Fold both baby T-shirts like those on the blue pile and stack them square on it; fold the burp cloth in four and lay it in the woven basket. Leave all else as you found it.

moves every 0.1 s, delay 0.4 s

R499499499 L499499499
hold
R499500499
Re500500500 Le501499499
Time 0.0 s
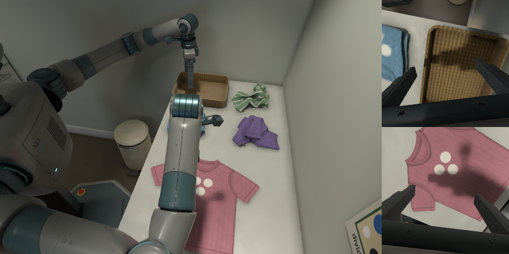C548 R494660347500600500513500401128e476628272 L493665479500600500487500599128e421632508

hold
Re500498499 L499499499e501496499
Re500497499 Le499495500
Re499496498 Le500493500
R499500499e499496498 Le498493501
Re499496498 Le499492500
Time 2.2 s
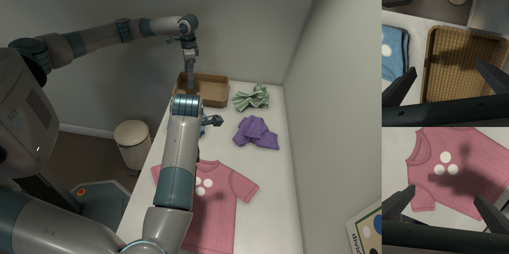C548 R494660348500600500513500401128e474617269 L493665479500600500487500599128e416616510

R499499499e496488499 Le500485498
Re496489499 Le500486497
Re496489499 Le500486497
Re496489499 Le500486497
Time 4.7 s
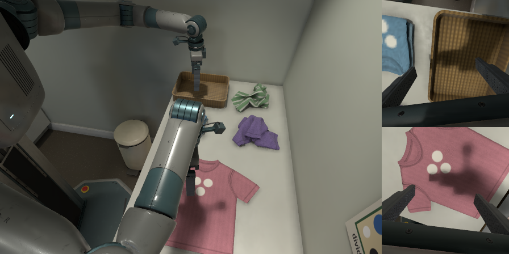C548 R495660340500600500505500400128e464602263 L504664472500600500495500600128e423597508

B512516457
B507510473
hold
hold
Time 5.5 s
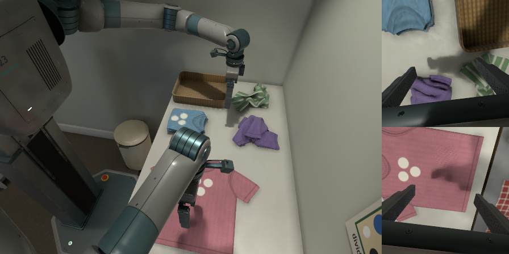C548 R495660319500600500479500402128e444602251 L538665443499600500521500598128e472597497

hold
hold
R497499498500502500500 L494498495500502500500
R495500496500505500493 L489498489500505500493
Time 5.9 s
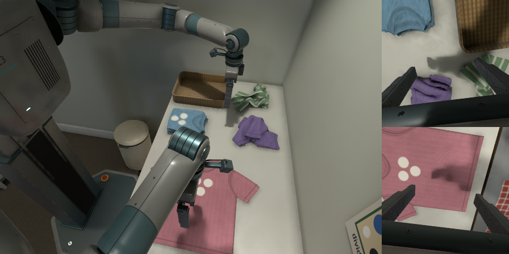C548 R495660319500600500479500402128e445602251 L538665443500600500521500598128e472597497

R492500495500508500500 L482498482500508500500
R489500493500511500493 L476499476500511500486
R487501492500514500500 L469500470500515500500
R485502491500517500491 L463501466500517500491
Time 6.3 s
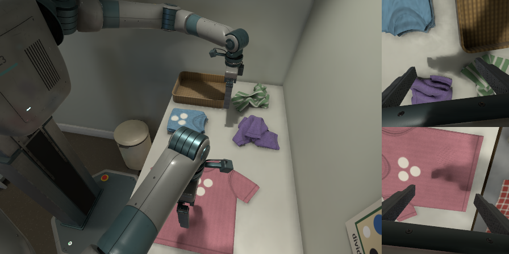C548 R495660319500600500478500402123e445602251 L537665443500600500522500598128e472597497

R484503491500520500500 L459502462500520500500
R484503491500521500492 L457502461500521500492
R484505491500522500500 L457501460500521501500
R485507491500521500492 L458500460500521501492
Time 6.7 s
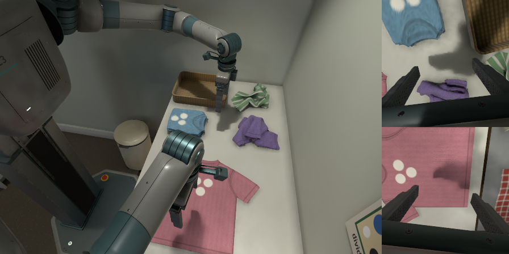C548 R492661316500600500464500407105e442603248 L528665434500600500537500593105e471598497

R485508491500521499500 L459502461500522501500e510507482
R485508492500521499492 L459504462500522500492
R485509493500522500500 L460506463499521500500
R486511493500522500492 L460506465499521501492
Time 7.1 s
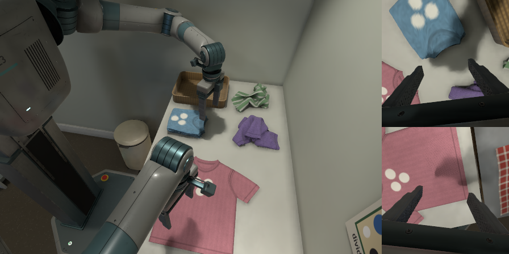C548 R486662313500600500440500420089e438605245 L513666419500600500559500581089e472601495

R487512492500521500500 L462506466500521501500
R487513492500521500491 L463505465500522501491
R488514492500521500500 L464507465500521500500
R488514492500521500492 L466508465500521500492
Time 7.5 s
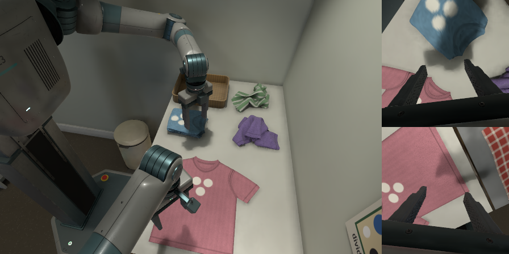C548 R481666310500600500421500439073e433608242 L499668406501600500579499561073e475604488

R488515493500521500500 L467510465500521500500
R489517494500521500492 L467509465500521501493
R490518494500521500500 L467511466500521501500
R491519494500521500495 L468513467499521500495
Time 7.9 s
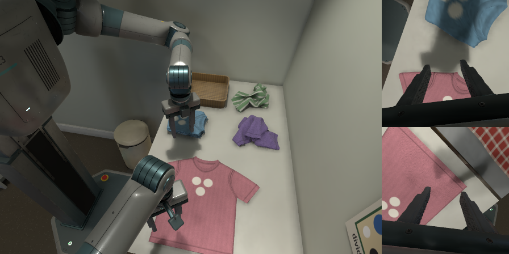C548 R477671307500600500407500462056e427612240 L486670393500600500593500538056e479609478

R491522495500520499500 L471522468499520500500
R490527496500518499497 L473530471499519500500
R492528496500516500500 L478534475500516500500
R495526496500513500500 L482533479500513500496
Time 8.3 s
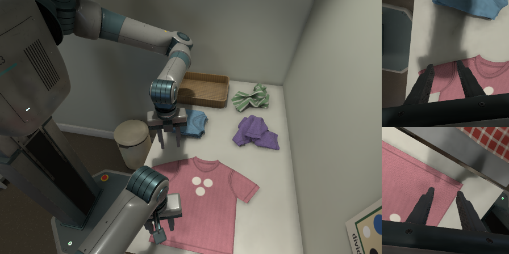C548 R473677305500600500401500488043e422617238 L474674380500600501599500512044e482614465

R497521498500510500500 L488527484500510500500
R496516500500507500500 L491520489499508500500
R498509501500504499500 L494511494
R498503501500502499503 L497504499
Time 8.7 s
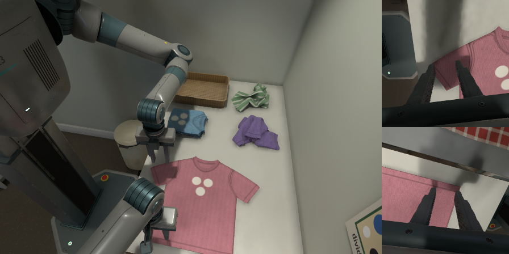C548 R470687303500600500401500511040e416622238 L465685370500600501599500489040e482621454

hold
R499499501500500500495
hold
hold
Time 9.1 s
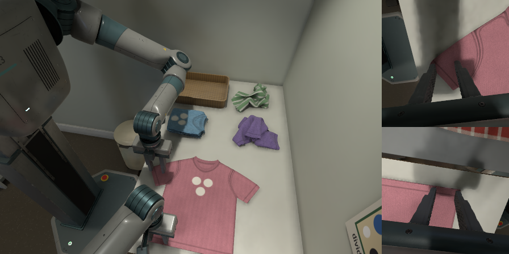C548 R470693302500600500402500519042e414625239 L462692365500600500598500480040e480625448

hold
hold
R499498501
L499499501e503496499
R499498501 Le503496499
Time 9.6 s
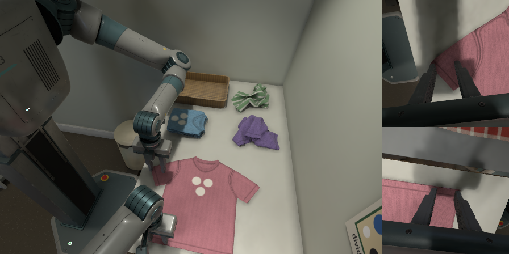C548 R469693302500600500402500520038e413625238 L462692366500600500598500480040e480625449

R499498501
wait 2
L499499501
hold
R499500501 L499500501
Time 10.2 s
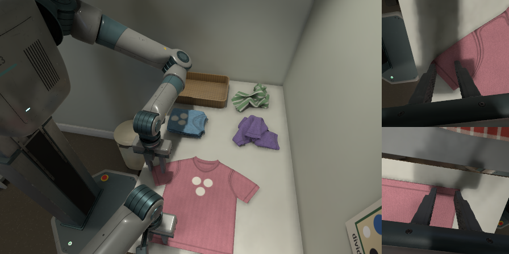C548 R469693302500600500402500520038e413625238 L462692366500600500598500480040e480625449

R499502501 L499501500
R499503501 L499502500
R499503501 L499503500
R499502501 L499503501
R499502501 L499502501
R500502500 L500502501
R500503500 L500502501
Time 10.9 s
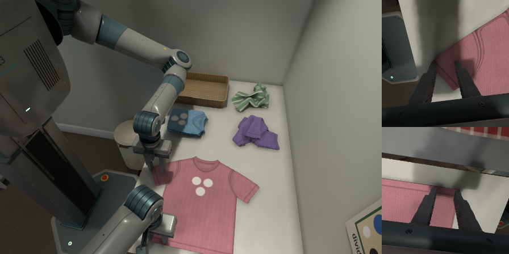C548 R469693302500600500402500520038e413626239 L462693366500600500598500480040e480625448

R500503501 L500503501
R499503501 L499503501
L499503501
L499503501
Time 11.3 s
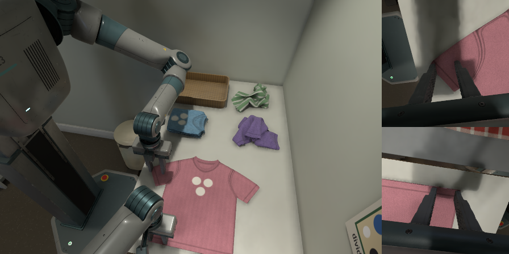C548 R469694302500600500402500520038e413626239 L462694366500600500598500480040e480625449

hold
hold
hold
R499502501
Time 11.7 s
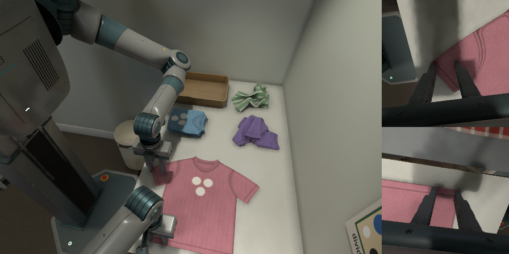C548 R469695302501600500402501520038e413626239 L462694366500600500598500480040e480626449

hold
hold
L499502501
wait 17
R500501500500500500493 L500502501500500500493
R501502500 L501502500
R502502500500500500495 L502502500500500500495
R503502500 L503502500
R503502500500500500495 L504502500500500500494
R503502500 L504502500
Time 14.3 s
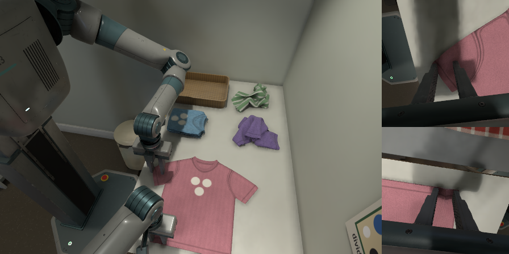C548 R469695302500600500402501520031e413626239 L462694366500600500598500480033e480626449

R503501500500500500494 L504502500500500499494
R503502500 L503502500
R503502500500500500495 L503502500500500500494
R503502500 L503502500
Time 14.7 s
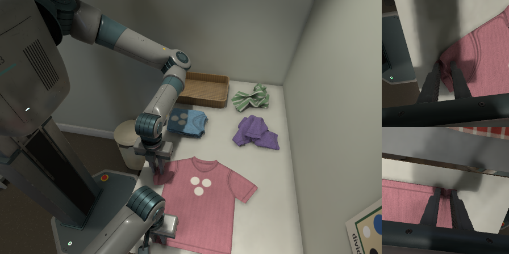C548 R470695302500600500402500520021e414626239 L463694365499600500598501480022e480625449

R503502499500500500497 L504502500500500500497
R503502499 L504502500
R502502499500500500495 L504501500500499499495
R502502500 L503502500
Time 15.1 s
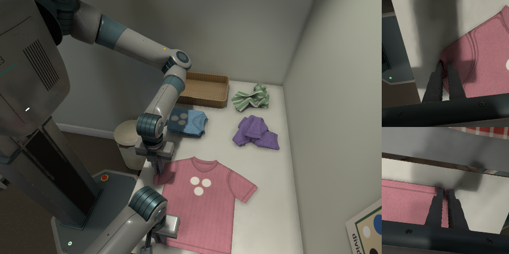C548 R471695302500600500402500519011e414626240 L464694365500600500598500480011e480625449

R502502500 L502502500
hold
L501502501
hold
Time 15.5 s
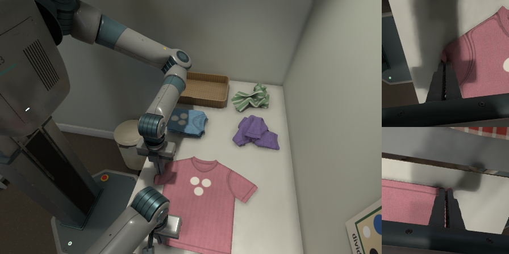C548 R473695302500600500402500519003e415626240 L466694365500600500598500480003e480625449

hold
R499501500 L501497500
R499499501 L502491500
R498497501 L503483499501501500500
R497493502 L503475499
R495488502 L503467500
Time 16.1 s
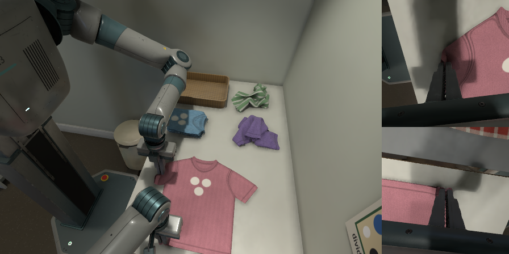C548 R473695302500600500402500519003e415626240 L466694365500600500598500481003e480625449

R493484503 L503460501
R492480503 L502454503
R492476503 L501451504
R490470503 L500450505e515469499
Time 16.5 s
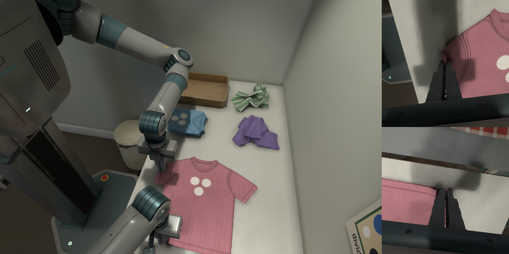C548 R473694302500600500402500519003e415625240 L467690364500600500598500480003e482622448

R487465505 L499451506e518458498
R486460506 L498451505e518455498
R486457507e512480494 L498451505e517452499
R487456507e517468491 L500452504e515451499
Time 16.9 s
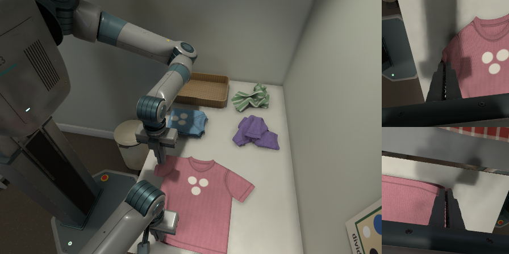C548 R471687303501600500402501519003e416623238 L468674365500600500598500480003e487614447

R487456507e519460490 L500453504e512455499
R487455508e519459491 L499453504e508462499
R487454508e518458493 L497453505e507458500
R487453508e518459495 L495451505e506450501
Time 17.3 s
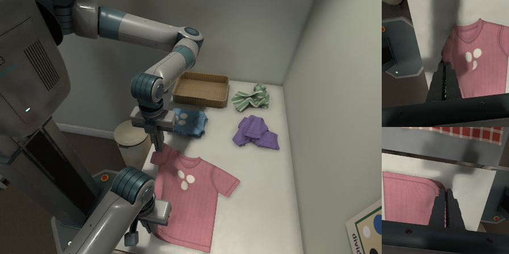C548 R466674305501600500402501519003e417618236 L468656366501600500598500480003e493599447

R487453508e517456496 L493449505e505450501
R486452508e516455497 L492449506
R486451508e515451498 L492449507
R487451509e514455500 L493451507e499461503
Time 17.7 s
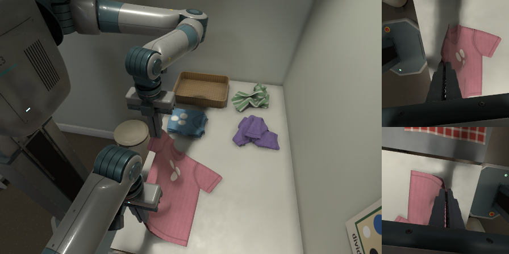C548 R462658307501600500402501519003e424604233 L468639368500600500598500480003e496583446

R488451509e512454501 L494452506e496451505
R489453508e509454502 L495454505e494452505
R489457507e507459502 L495457505e496471504
R491463506 L495462505e495474504
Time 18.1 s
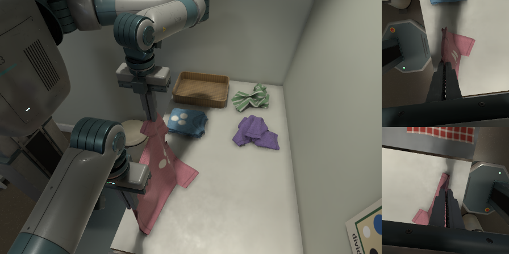C548 R457640310501600500402501519003e430587231 L466620369500600500598500480003e498566447

R493469505 L496469504e496479504
R495475504 L497476503e496481503
R496482504 L497482503
R497489503 L498489502
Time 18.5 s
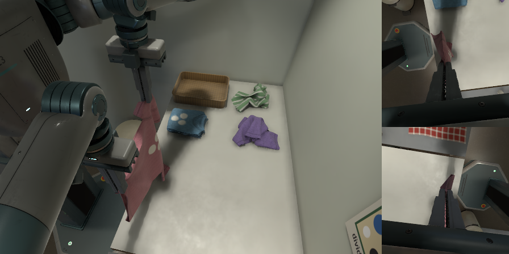C548 R453623312501600500402501520003e433570232 L464604371500600500598500480003e496550448

hold
L499499501
hold
hold
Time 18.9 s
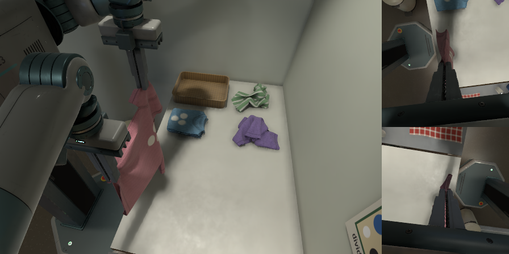C548 R451614314500600500402500519003e435563233 L463594372500600500598500480003e494543449

hold
hold
hold
hold
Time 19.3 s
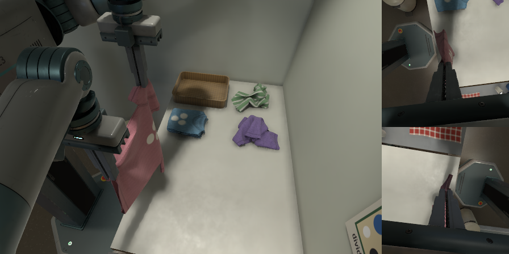C548 R451613314500600500402500519003e435562233 L463593372500600501598500480003e494542449

hold
hold
hold
hold
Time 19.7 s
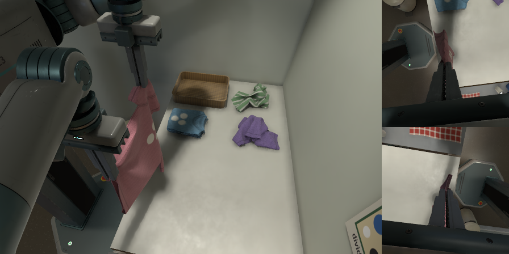C548 R451613314500600500402500519003e435562233 L463593372500600501598500480003e494542449

hold
R498499501
R495499501 L495499502
R492500502 L491500503
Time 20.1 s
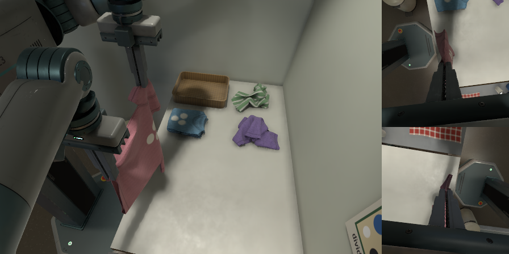C548 R451613314500600500402500519003e435562233 L463593372500600501598500480003e494542449

R487501503 L487501504
R484502503 L484502504
R485504503 L484504504
R489507502 L487507504
R497510501 L495511502
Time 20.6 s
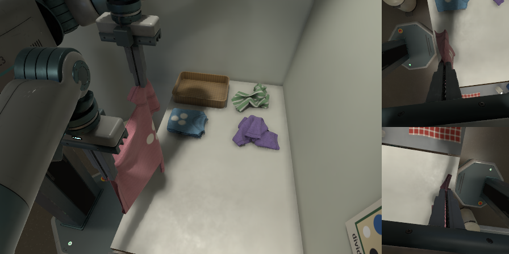C548 R450613314500600500402500520003e435562233 L462593373500600501598500480003e494542449

R505513500 L504514500
R513516498 L513517499
R518518497 L519518498
R522520496 L524519496
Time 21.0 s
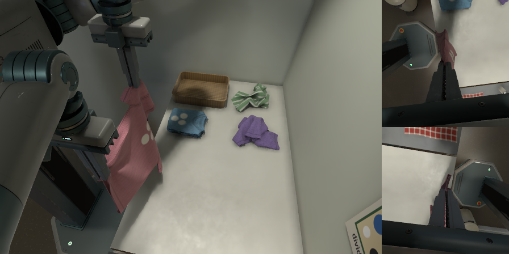C548 R445615315500600500402500519003e435563233 L457595374500600500598500480003e494541448

R525521495 L528520495
R530522493 L532522494
R535522492 L536523493
R536522494e501513501 L538524492
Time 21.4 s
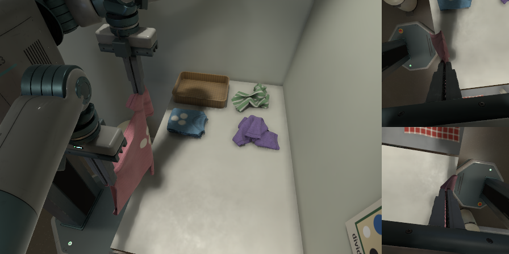C548 R449620314500600500402500520003e435568233 L461601373500600501598501480003e495547449

R535522495 L539523492
R534522495 L538524493
R534522494 L537524493
R534523494 L537524493
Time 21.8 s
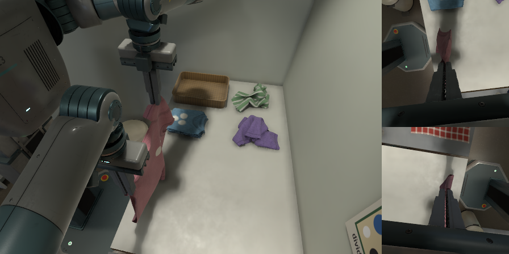C548 R460628311499600500402499519003e434574233 L472609371499600501598501480003e496555451

R534524495 L538524493
R535526494 L539525492
R535527493 L539526492
R535527492 L539527492e501514491
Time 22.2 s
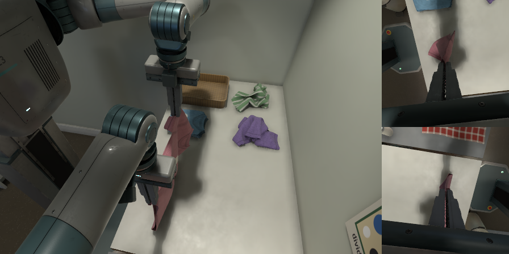C548 R473637309499600500402499520003e436579234 L487618368499600501598501480003e497562451

R535527493 L539528492e501513490
R534527493 L538528493
R532527494 L537528494
R532527495 L536528493
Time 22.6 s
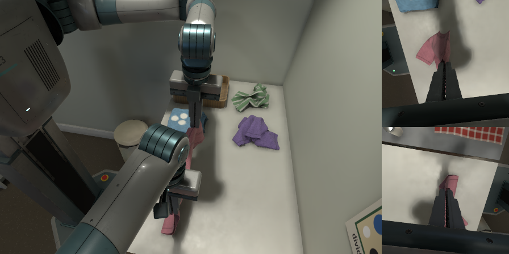C548 R486647307499600500402499519003e438584237 L501628365499600501598501480003e497568449

R532529495 L536529493
R531529495 L536529492
R528528495 L536529492
R526528495 L535529492
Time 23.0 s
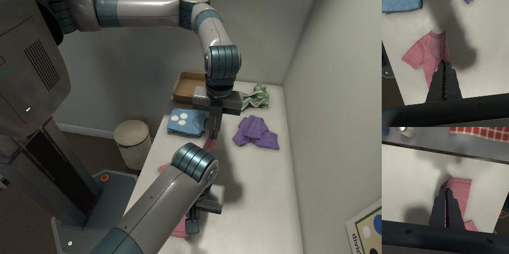C548 R499657304499600500402499519003e441588242 L515638362499600501598501480003e498573445

R525527496 L534529493
R523526496 L531529494
R521525497 L528530495
R518523496 L526530495
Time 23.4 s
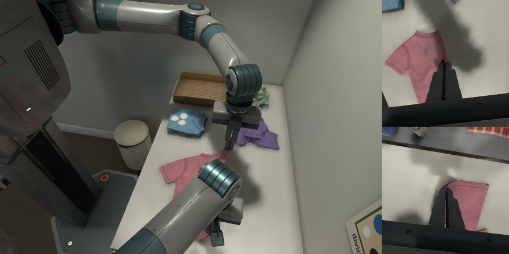C548 R510668302499600500402499519003e445593247 L529649360499600501598501480003e498579438

R516520497 L525528494
R512516497 L522525495
R509514498 L518521495
R506511498 L513516497
